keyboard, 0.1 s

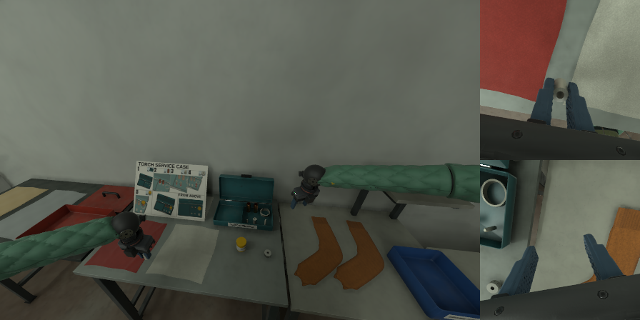R 289 576 576, -7 98 20, 95 1 30, 59. L -392 670 385, 1 100 8, 99 0 -13, 17. Camera 718, 0 49 87, 100 0 0

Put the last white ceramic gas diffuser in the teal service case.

L> d7 r9 w3 x17
